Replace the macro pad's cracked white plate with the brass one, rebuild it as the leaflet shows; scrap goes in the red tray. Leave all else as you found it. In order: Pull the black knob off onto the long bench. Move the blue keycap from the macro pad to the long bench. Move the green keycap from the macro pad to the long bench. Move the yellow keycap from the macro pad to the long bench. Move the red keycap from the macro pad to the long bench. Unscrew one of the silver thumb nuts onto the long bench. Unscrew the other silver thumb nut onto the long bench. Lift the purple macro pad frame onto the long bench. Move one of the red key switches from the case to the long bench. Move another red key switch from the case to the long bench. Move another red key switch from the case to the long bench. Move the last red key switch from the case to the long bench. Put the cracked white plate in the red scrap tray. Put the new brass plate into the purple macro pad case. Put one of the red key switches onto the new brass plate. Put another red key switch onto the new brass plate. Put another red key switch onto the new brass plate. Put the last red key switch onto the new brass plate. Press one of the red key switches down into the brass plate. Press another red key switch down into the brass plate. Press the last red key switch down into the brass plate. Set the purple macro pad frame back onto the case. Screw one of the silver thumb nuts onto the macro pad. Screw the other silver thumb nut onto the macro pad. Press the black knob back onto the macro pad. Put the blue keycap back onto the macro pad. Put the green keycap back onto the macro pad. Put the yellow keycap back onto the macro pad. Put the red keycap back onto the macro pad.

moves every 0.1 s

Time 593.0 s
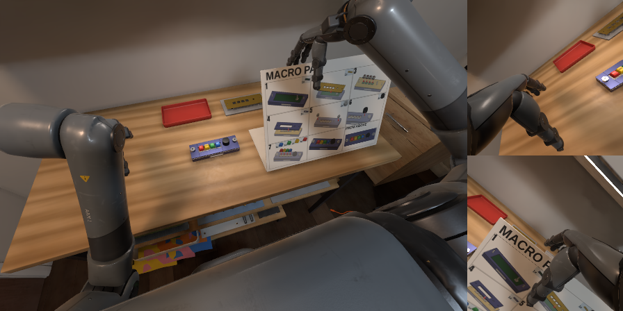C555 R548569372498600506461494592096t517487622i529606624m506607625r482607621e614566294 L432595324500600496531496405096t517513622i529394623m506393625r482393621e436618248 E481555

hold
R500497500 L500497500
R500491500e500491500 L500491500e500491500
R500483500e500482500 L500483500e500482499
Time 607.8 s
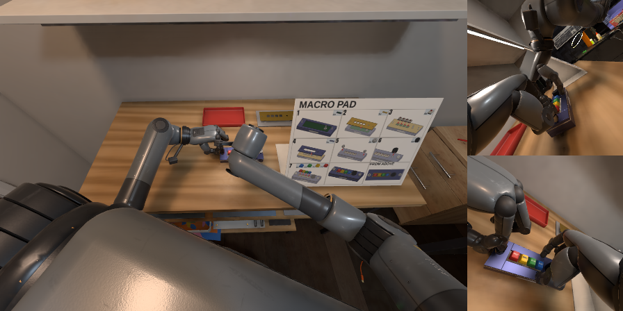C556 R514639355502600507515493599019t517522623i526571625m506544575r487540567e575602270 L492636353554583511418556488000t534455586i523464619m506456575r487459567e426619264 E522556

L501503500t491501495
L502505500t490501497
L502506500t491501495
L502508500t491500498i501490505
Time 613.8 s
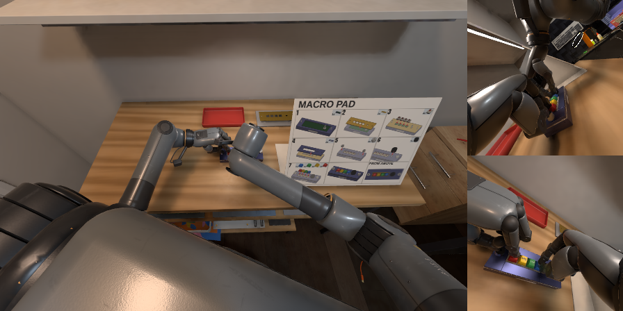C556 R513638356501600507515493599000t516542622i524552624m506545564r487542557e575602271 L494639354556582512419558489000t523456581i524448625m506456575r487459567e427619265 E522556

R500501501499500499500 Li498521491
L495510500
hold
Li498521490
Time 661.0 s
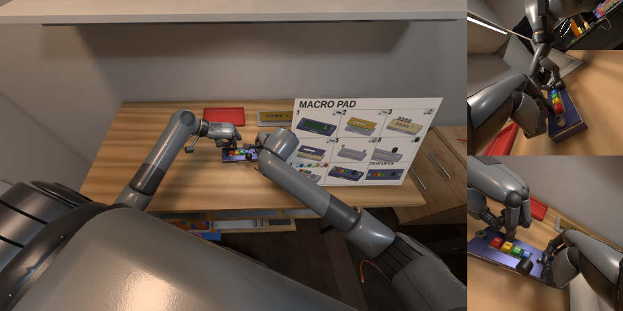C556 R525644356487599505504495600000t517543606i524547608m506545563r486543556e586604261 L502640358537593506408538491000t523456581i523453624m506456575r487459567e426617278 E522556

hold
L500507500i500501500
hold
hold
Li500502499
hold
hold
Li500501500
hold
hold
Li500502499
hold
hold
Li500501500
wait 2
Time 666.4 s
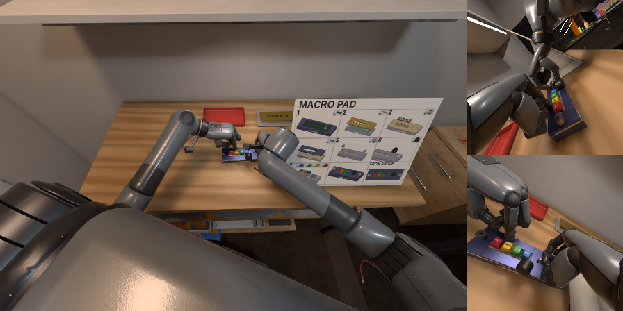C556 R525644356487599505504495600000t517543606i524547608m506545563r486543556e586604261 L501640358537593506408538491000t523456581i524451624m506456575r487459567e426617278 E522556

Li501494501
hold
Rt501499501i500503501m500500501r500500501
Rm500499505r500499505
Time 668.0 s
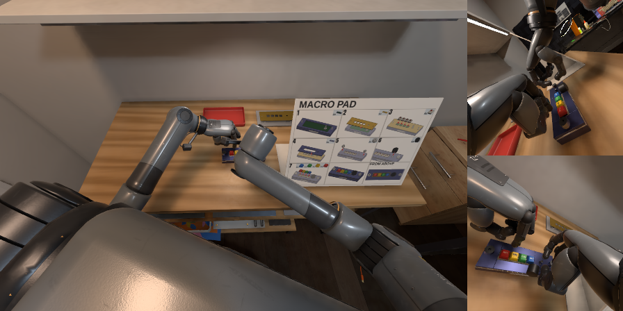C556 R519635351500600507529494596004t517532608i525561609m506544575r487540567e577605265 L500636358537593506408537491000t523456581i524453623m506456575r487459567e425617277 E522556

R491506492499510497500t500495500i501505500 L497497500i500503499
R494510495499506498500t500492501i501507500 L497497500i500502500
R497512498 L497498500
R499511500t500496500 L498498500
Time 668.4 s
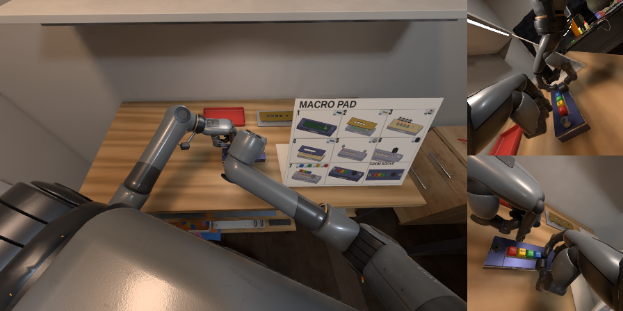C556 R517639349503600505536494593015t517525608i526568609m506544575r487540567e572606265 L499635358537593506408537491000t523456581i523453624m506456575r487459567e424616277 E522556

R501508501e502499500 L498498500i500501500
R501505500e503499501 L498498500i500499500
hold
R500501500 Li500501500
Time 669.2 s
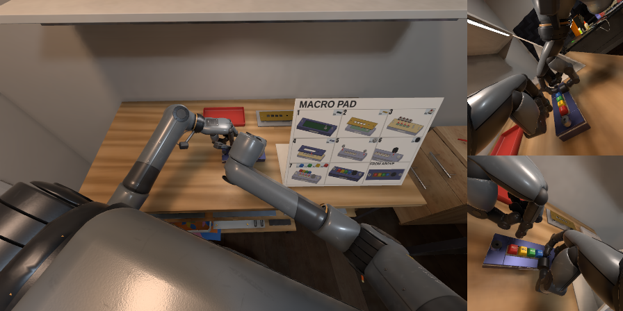C556 R517641349503600505536494593016t517524608i526569609m506544575r487540567e573606265 L498635358537593506408537491000t523456581i523453623m506456575r487459567e424616278 E522556

Li500501500
R499499499
hold
hold
R500500499t500501500i500499500 Li500499500
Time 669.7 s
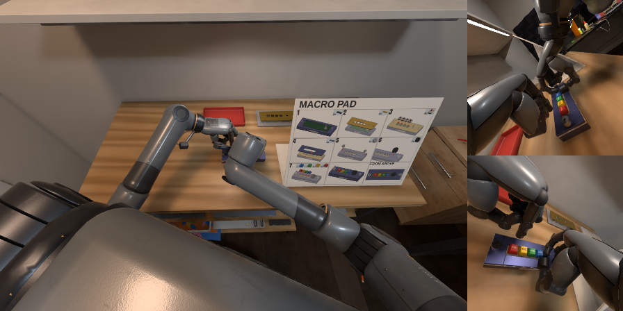C556 R517641349503600505536494593016t517524608i526569609m506544575r487540567e573606265 L498635358537593506408537491000t523456581i523454624m506456575r487459567e424616278 E522556

Rt500505500i500495500
Li500501500
Ri500495500 Li500500501
Ri500494500
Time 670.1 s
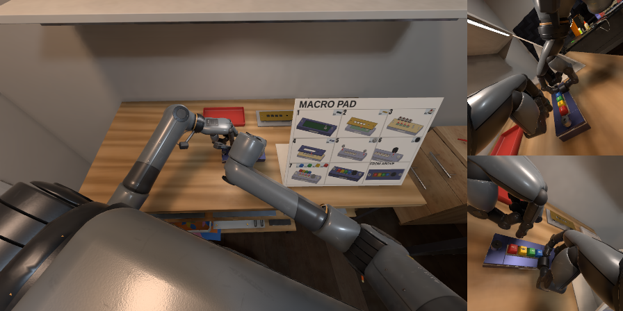C556 R517641349503600505536494593010t517529608i526566610m506544575r487540567e573606265 L498635358537593506408537491000t523456581i523453624m506456575r487459567e424616278 E522556

Ri500494499
R499500500500500500500t500501500i500494499
Rt500502500i500494499
Rt500503500i500495500
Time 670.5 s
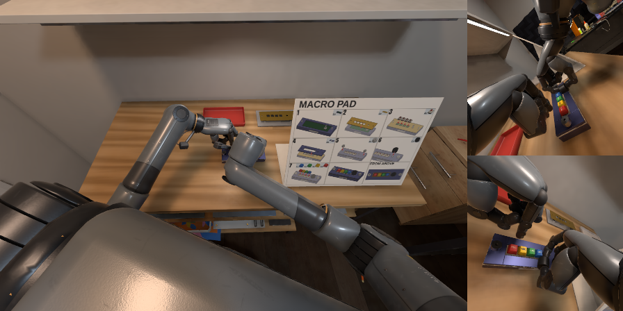C556 R517641349503600506536494593006t518530608i525561609m506544575r487540567e573606265 L498635358537593506408537491000t523456581i524453624m506456575r487459567e424616278 E522556

Rt500498499i500499499
Rt500501498i500498498m500500499r500500499
Rt501502498i500497497m500500497r500500497
hold
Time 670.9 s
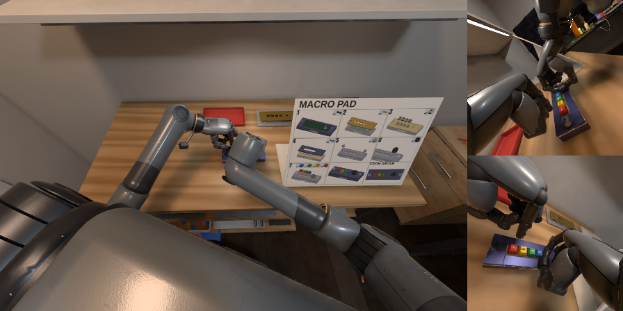C556 R517641349503600505536494593005t517530607i525560608m506544574r487540566e573606265 L498635358537593506408537491000t523456581i524453624m506456575r487459567e424616278 E522556

Rt501503500i500496499m500500497r500500497
Rm500500497r500500497
Rt500503499m500500497r500500497
Rt500504499i500496499m500500497r500500497
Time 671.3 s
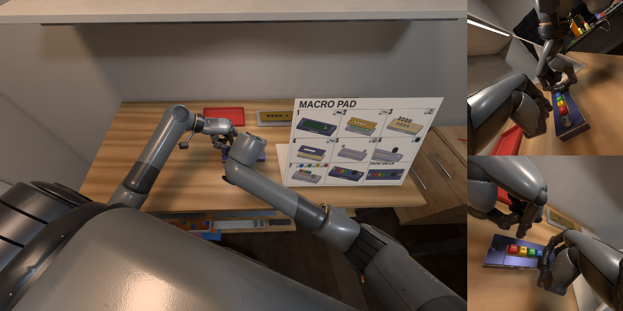C556 R517641349503600506536494593005t518530607i525559609m506544570r487541562e573606265 L498635358537593506408537491000t523456581i524453624m506456575r487459567e424616278 E522556

Rm500500497r500500497
hold
Rm500500497r500501498
hold
hold
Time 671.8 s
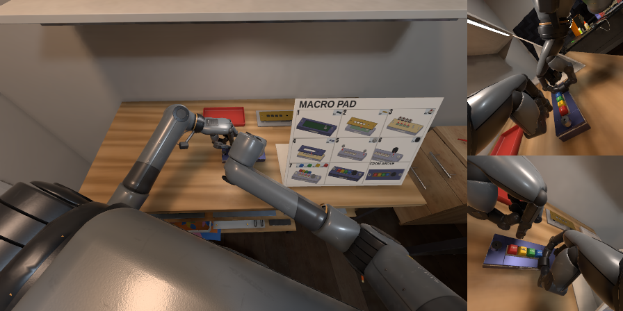C556 R517641349503600506536494593004t517531607i525559609m506544566r487541558e573606265 L498635358537593506408537491000t523456581i524453624m506456575r487459567e424616278 E522556

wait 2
R499500499
R499499499
R499498499
R500497500
R501497500t501503499m500501500r500501500
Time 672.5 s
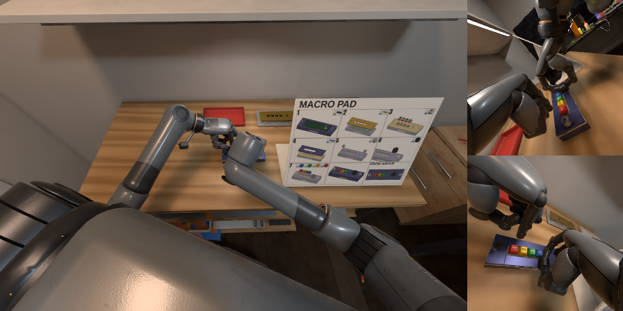C556 R517640348503600506536494593004t517531607i525559609m506544565r487541558e573606265 L498635358537593506408537491000t523456581i524453624m506456575r487459567e424616278 E522556

R501497500t501502499m500500501r500500501
Rm500500502
Rr500499502
Ri500498499m500500502
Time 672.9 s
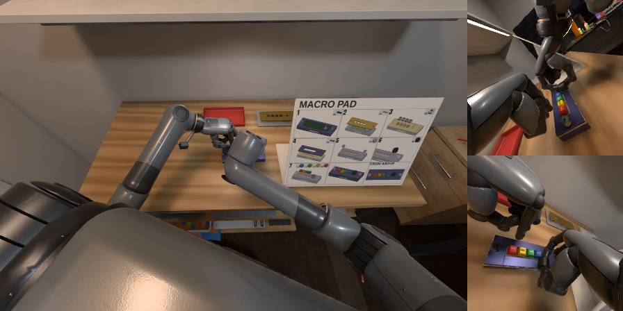C556 R517639348503600506536494593005t517530607i525558609m506544567r487541560e573606266 L498635358537593506408537491000t523456581i524453624m506456575r487459567e424616278 E522556

hold
hold
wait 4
R501496498
R502493494
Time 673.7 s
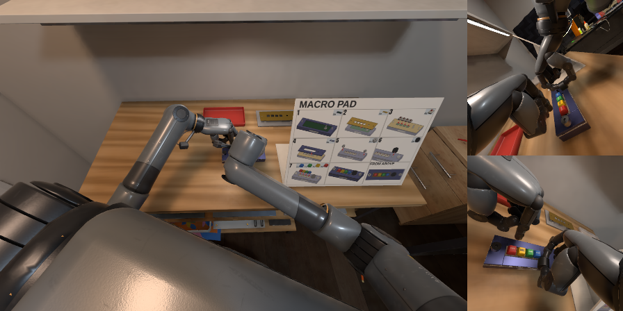C556 R517639348503600506536494593005t517530607i525559609m506544568r487541560e573606265 L498635358537593506408537491000t523456581i524453624m506456575r487459567e424616278 E522556

R503494489496497500500
R504496484493493500500
R506497482491492500500
R507499482490492500500
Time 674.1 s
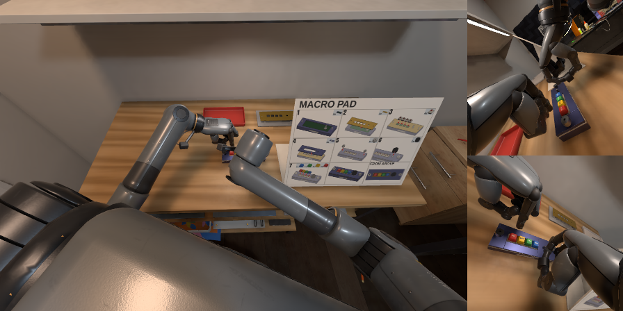C556 R519637341503600496527503596005t517530607i525559609m506544568r487541560e576607263 L498635358537593506408537491000t523456581i524453624m506456575r487459567e424616278 E522556

R506502483488493500500
R507505484486495500500
R507506485485496500500
R508507485485496500500
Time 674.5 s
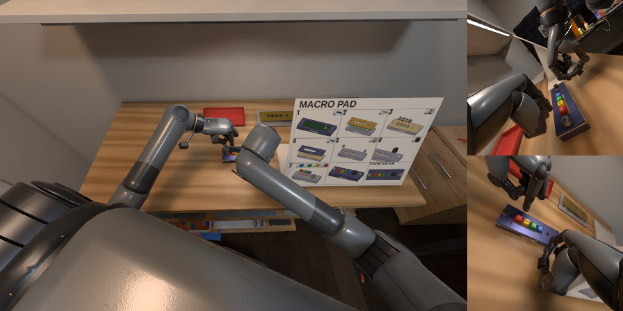C556 R522639333504597476520523595005t517530607i525559609m506544568r487541560e578607262 L498635358537593506408537491000t523456581i524453624m506456575r487459567e424616278 E522556

R507507485485496500500
R507508486485497500500e500497503
R504509491490498500500
R503510496495499500500
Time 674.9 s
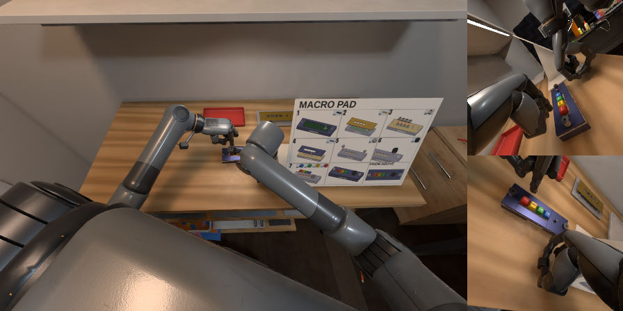C556 R525643328505591460516539591005t517530607i525559609m506544568r487541560e578607262 L498635358537593506408537491000t523456581i524453624m506456575r487459567e424616277 E522556

R501510498
R500507499
R500504500
hold
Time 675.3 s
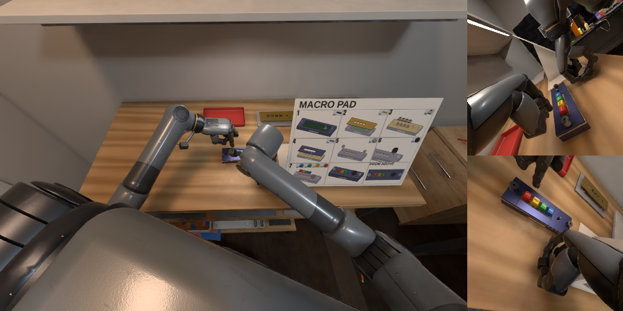C556 R525646328505591459516540590005t517530607i525559609m506544568r487541560e578607262 L498635358537593506408537491000t523456581i524453624m506456575r487459567e424616278 E522556

R500500500
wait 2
R500500500
R500501500
R500502499
hold
R500501499
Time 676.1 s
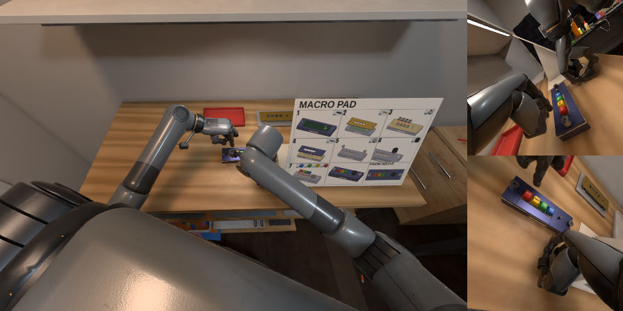C556 R525646327505591459516540590005t517530607i525559609m506544568r487541560e578607262 L498635358537593506408537491000t523456581i524453624m506456575r487459567e424616277 E522556

R500501499
hold
R501501500
R501502500
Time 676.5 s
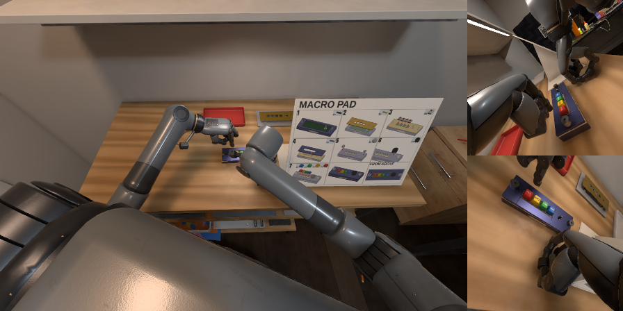C556 R525646327505591459516540590005t517530607i525559609m506544568r487541560e578607261 L498635358537593506408537491000t523456581i524453624m506456575r487459567e424616278 E522556

hold
R500501499
hold
hold
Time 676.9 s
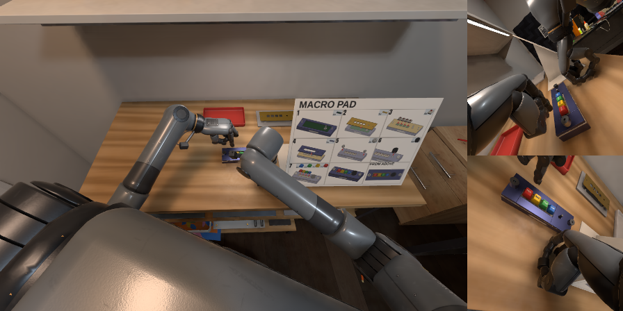C556 R525647327505591459516540590005t517530607i525559609m506544568r487541560e578607261 L498635358537593506408537491000t523456581i524453624m506456575r487459567e424616278 E522556

hold
hold
R499501501
hold
R500500500
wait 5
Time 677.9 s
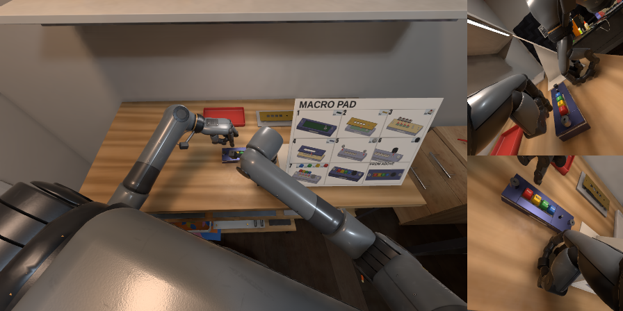C556 R525647327505591459516540590005t517530607i525559609m506544568r487541560e578607261 L498635358537593506408537491000t523456581i524453624m506456575r487459567e424616278 E522556

R500500501502500500500t501502500
R499499501504500500500t500501500i500499500
R499499501507500500500t500499500i500501500
R500499502509500501500
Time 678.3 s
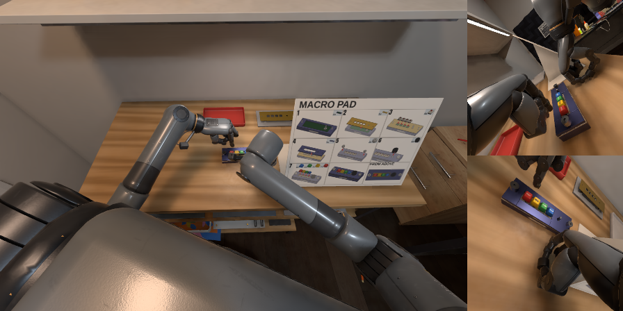C556 R525647328505593464516535593006t517529608i525559609m506544568r487541560e579608260 L498635358537593506408537491000t523456581i524453624m506456575r487459567e424616277 E522556

R500499502510500501500
R499499502510500501500
R500499502510500501500t500497500i500502500
R500499502510500501500t500496500i500504500
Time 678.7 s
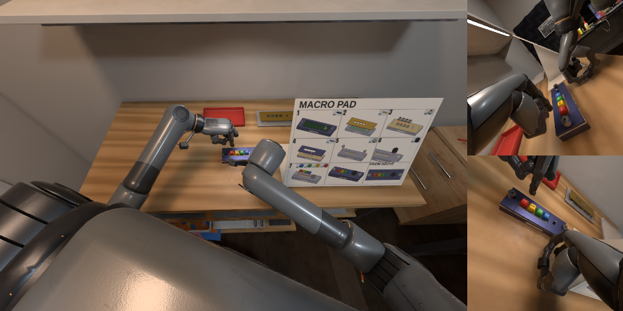C556 R524646330503598480515519597008t517527608i525561609m506544568r487541560e582609256 L498635358537593506408537491000t523456581i524453624m506456575r487459567e424616277 E522556

R500500502510500501500t500493500i501509500m500500503r500500502
R500499502510500501500t500499500i500505500m500500505r500499504
R500499503510500501500t500497500i500506500m500500505r500499505
R499500502510500500500m500500504
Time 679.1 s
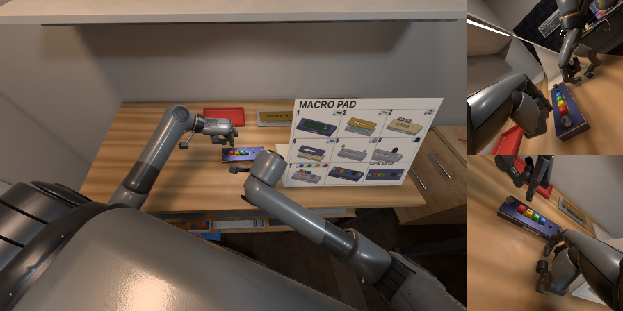C556 R524646331502600493515506599015t517524608i526567609m506544572r487540564e585609252 L498635358537593506408537491000t523456581i524453624m506456575r487459567e424616278 E522556

R499500502509500500500i500504500r500500502
R500499501507500501500r500500501
R501499501505500501500r500500501
R500500501504500500500
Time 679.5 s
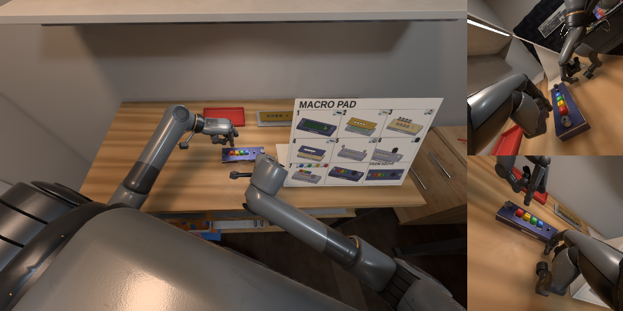C556 R524646332502600505515495599019t517522608i526571609m506544575r487540566e586610249 L498635358537593506408537491000t523456581i524453624m506456575r487459567e424616278 E522556

hold
hold
hold
hold
hold
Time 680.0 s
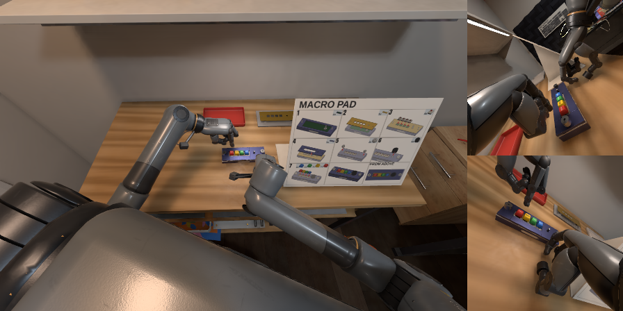C556 R524646333502600506515494599019t517522608i526571609m506544575r487540566e586610249 L498635358537593506408537491000t523456581i524453624m506456575r487459567e424616277 E522556

R500500501
R500499502
R500499503
R500499503
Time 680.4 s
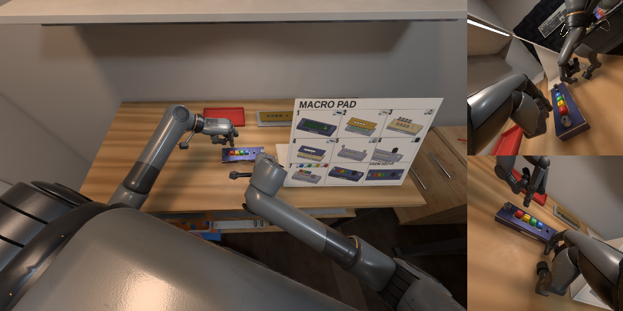C556 R524646333502600506515494599019t517522608i526571609m506544575r487540566e586610249 L498635358537593506408537491000t523456581i524453624m506456575r487459567e424616277 E522556

R500499502
R500499502
R500499502
R500499502
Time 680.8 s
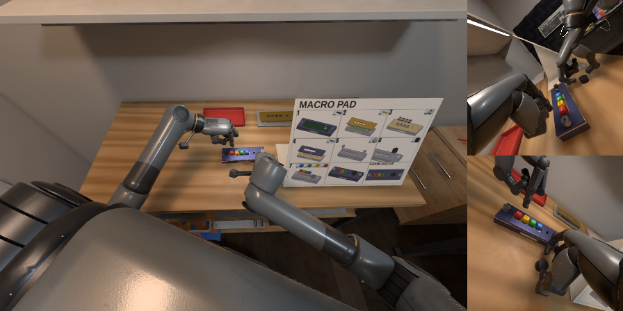C556 R524645334502600506515494599019t517522608i526571609m506544575r487540566e586610250 L498635358537593506408537491000t523456581i524453624m506456575r487459567e424616278 E522556

R500499502
hold
hold
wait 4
R500496500 L501500500
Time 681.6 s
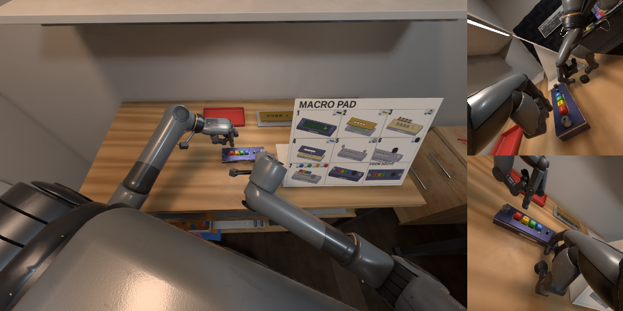C556 R524645335502600506515494599019t517522608i526571609m506544575r487540566e586610250 L498635358537593506408537491000t523456581i524453624m506456575r487459567e424616277 E522556

R499491501i500499500
R498487503t501503500i500497499m500500499r500500499e500496508 L502501500
R497485506t501502500i500498500m500500501r500500501 L503502500
R495488511t501502499i500498499m500500499r500500499 L503502499
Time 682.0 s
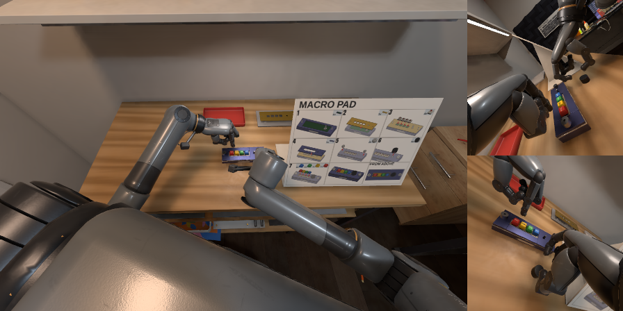C556 R523640336502600506515494599017t517523608i526569609m506544574r487540566e585609253 L499635358537593506408537491000t523456581i524453624m506456575r487459567e424616278 E522556

R494492515t500501500i500500501m500500501r500500501 L503502499
R494495517i500500501 L502502499
R494497517t500499500i500500501 L502502500
R493498517t499500500i500500499 L502503500
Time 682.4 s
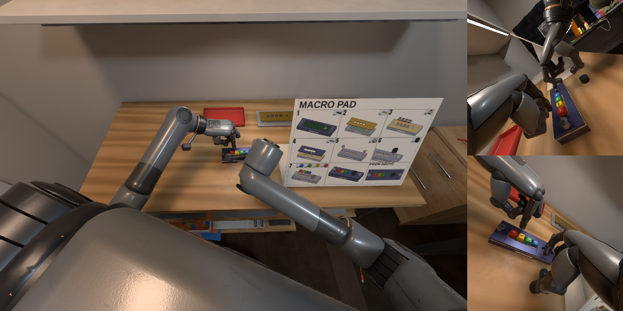C556 R521638342502600506515494599016t518524607i526569610m506544575r487540567e582607259 L500636357537593506408537491000t523456581i524453624m506456575r487459567e425616277 E522556

R493499518i500499499 L501504500
R493499518 L500504500
R493498518 L500503499
R493501516 L500503499
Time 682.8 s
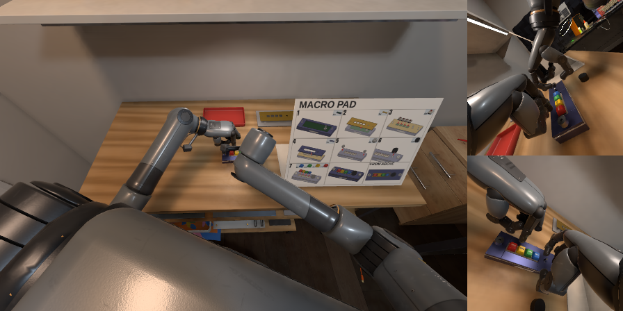C556 R518637351502600506515494599015t517524607i526568609m506544575r487540567e577605265 L501638357537593506408537491000t523456581i524453624m506456575r487459567e425617277 E522556

R493506514t501500500 L500503500
R495510509 L501503500
R498511504 L501502500
R499510501 L500501500
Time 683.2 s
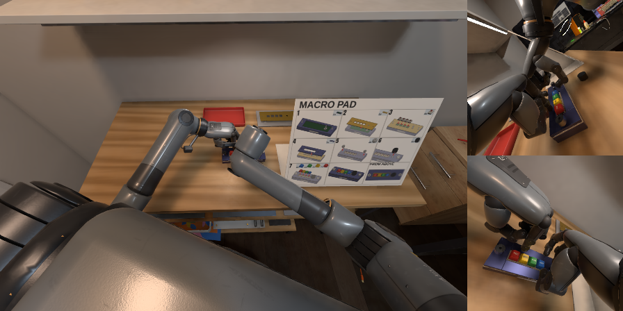C556 R516641355502600506515494599015t518524607i526568609m506544575r487540567e574605267 L501639357537593506408537491000t523456581i524453624m506456575r487459567e425617277 E522556

R499507501 L500501500
R500504501
hold
hold
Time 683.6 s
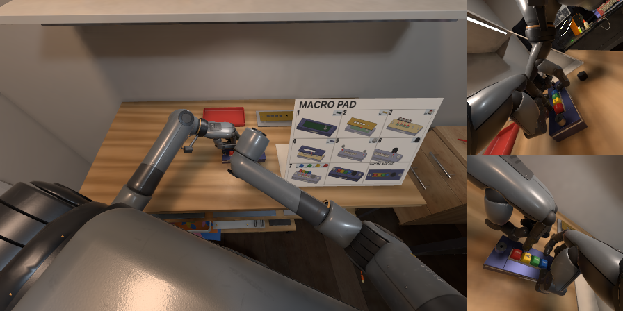C556 R515643355502600506515494599015t518524607i526568609m506544575r487540567e574605267 L501640357537593506408537491000t523456581i524453624m506456575r487459567e425617277 E522556

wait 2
L500501500
R500501499 L499503500
L499503499
R500501500 L500503499
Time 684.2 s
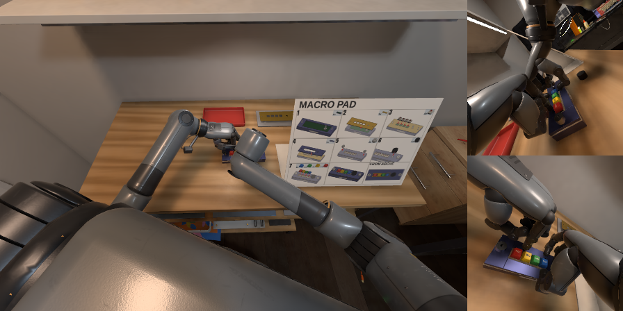C556 R515643355502600506515494599015t518524607i526568609m506544575r487540567e574605266 L501640358537593506408537491000t523456581i524452624m506456575r487459567e425617277 E522556

L500504500
L500505500
R500501500
hold
hold
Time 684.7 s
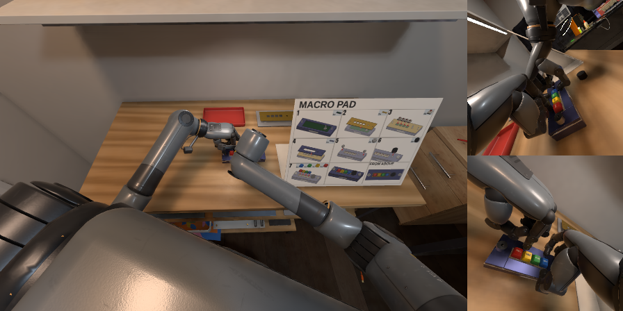C556 R515644355502600506515494599015t518524607i526568609m506544575r487540567e574605267 L501640358537593506408538491000t523456581i524452624m506456575r487459567e425617277 E522556

Li500501499
hold
hold
Li500502499
hold
R500501501
Li500501500
R500502500
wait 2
R500503501
Rt499500501i500500501
Rt499500501
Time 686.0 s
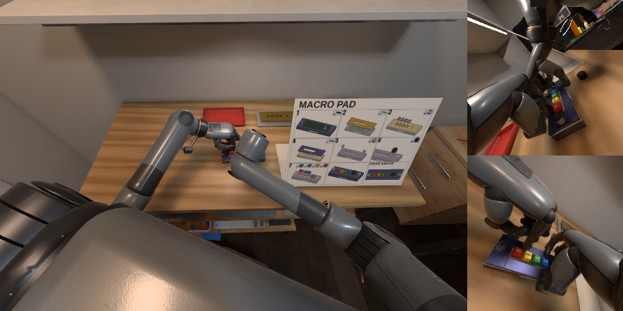C556 R515644356502600506515493599015t518525607i526568608m506544575r487540567e574605267 L501640358537593506408538491000t523456581i524452624m506456575r487459567e425617277 E522556

Ri500501501 Li500502499
hold
Rt500505500i500495500
R501502500
hold
Ri499495500
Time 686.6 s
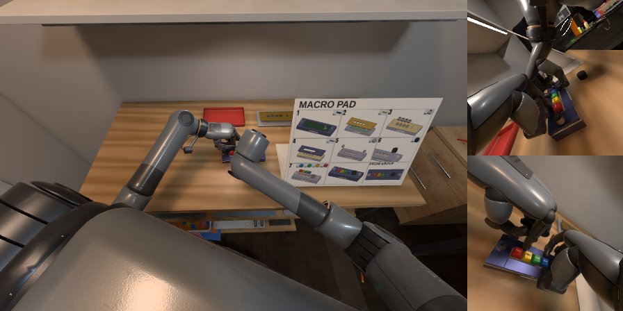C556 R515644355502600506515494599008t517529607i525563608m506544575r487540567e574605266 L501640358537593506408538491000t523457581i523453624m506456575r487459567e425617277 E522556

hold
Rt500501500i500496500
Rt500502500 Li500501499
Rt500503500i500501500 Li500501499
Rt500501500 Li500501499
Ri500498499m500500499r500500499 Li500501499
